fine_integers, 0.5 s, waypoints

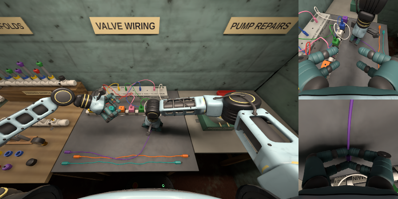R 409 -20 7, 6 -1 -100, 30 95 1, 0, tips 19 -7 106, 19 7 107, -19 5 109, -19 -4 109. L 425 149 182, 19 -76 -62, -97 -25 1, 39, tips 19 27 112, 19 -27 112, -19 -27 112, -19 27 112. Base. Head 0 49. Camera 132 1 590, 66 0 -75, 0 -100 0
40887,-1991,686,4648,30413,-52,0,1862,-705,10633,1857,666,10662,-1857,453,10875,-1857,-450,10867,42455,14851,18220,19146,-14834,9215,3863,1856,2734,11173,1857,-2749,11177,-1857,-2738,11176,-1857,2738,11166,0,0,0,-12,8496

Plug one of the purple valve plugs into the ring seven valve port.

39805,-1170,3855,12211,32610,3133,52,1866,356,9764,1857,-839,9240,-1857,-1462,8960,-1857,1467,8951,40443,13232,17168,16108,-12764,11923,3906,1856,2792,11201,1857,-2788,11187,-1857,-2722,11190,-1857,2792,11175,-4,21,2,-19,8498
